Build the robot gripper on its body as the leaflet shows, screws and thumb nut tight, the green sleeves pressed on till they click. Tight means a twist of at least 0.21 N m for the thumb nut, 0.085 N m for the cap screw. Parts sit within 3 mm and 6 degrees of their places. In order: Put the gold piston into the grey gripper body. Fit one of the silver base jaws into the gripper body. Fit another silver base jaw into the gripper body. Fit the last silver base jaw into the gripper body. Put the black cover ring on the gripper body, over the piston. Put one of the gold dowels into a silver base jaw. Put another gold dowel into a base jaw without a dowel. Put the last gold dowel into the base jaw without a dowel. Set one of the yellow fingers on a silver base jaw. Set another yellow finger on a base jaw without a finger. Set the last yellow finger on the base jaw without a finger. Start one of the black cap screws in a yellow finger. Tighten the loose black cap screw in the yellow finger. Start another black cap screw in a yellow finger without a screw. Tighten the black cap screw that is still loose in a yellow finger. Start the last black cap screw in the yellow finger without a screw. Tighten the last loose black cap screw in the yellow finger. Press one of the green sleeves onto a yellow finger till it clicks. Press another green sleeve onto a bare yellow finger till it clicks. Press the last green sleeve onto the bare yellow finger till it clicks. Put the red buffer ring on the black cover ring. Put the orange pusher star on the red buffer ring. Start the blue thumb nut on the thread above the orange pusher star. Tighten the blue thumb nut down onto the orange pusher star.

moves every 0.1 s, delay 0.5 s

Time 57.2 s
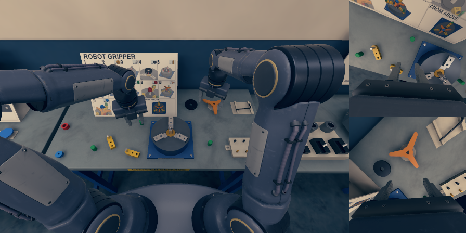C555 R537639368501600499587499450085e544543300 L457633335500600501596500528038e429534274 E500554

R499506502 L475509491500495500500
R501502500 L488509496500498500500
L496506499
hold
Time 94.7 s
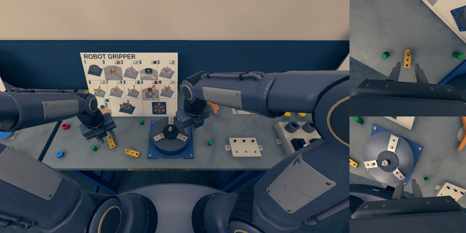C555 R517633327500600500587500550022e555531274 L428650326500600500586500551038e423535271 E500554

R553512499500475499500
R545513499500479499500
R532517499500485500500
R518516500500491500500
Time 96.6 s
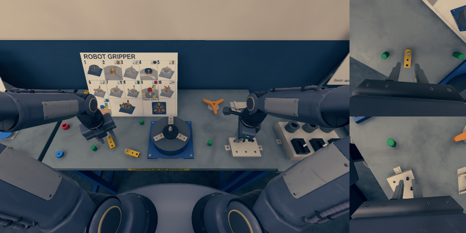C555 R566650328500600500526500597022e572534274 L428650326500600500586500551038e423535271 E500554

L500515498
L501519499
L501519499
L500516499
L500512498
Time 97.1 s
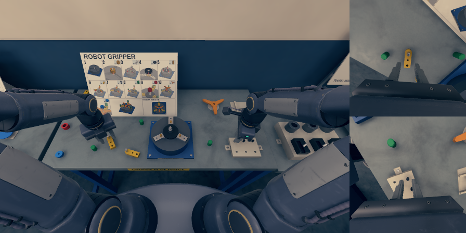C555 R566650328500600500526500597022e572534274 L428650326500600501586499551038e423535271 E500554

L500506499
L500502499
hold
L500499499500500500462
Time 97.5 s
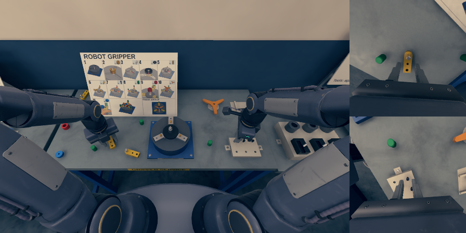C555 R566650328500600500526500597022e572534274 L428658326500600500586500551038e424536278 E500554

L500499499
hold
hold
hold
hold
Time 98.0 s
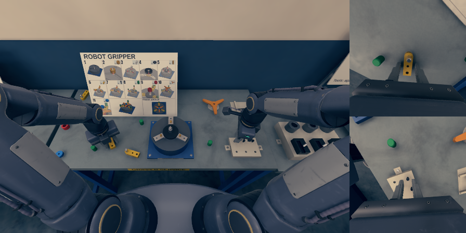C555 R566650328500600500526500597022e572534274 L428661326500600500586500551038e424537281 E500554

hold
hold
L503486500
L509473502500502500500
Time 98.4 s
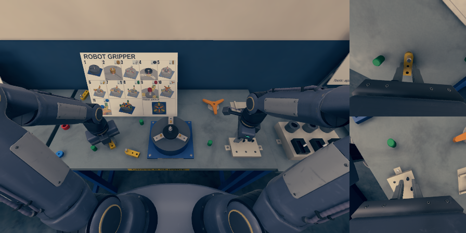C555 R566650328500600500526500597022e572534274 L428661325500600500586500551021e424537281 E500554

L523470507500505500500
L537475512500508500500
L546481515500510500500
L549485515500511500500
L549486515500511500500
L548487515500511500500
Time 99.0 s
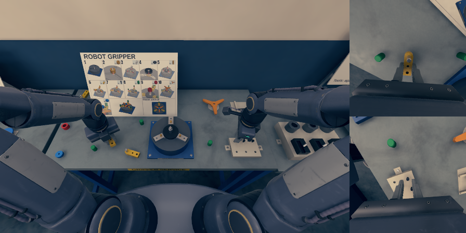C555 R566650328500600500526500597022e572534274 L430654326500600500587500550021e424536277 E500554

L548487515500511500500
L547487514500511499500
L547486514500511499500
L549486515500511500500
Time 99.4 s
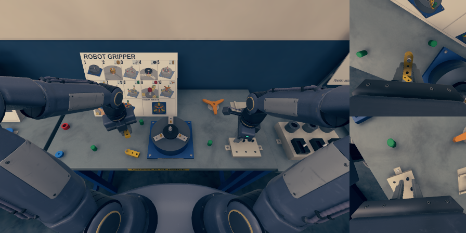C555 R566650328500600500526500597022e572534274 L450646333500600500593500536021e429535278 E500554

L549486515500511500500
L545488515501510499500
L535497511501508499500
L523506507500505500500
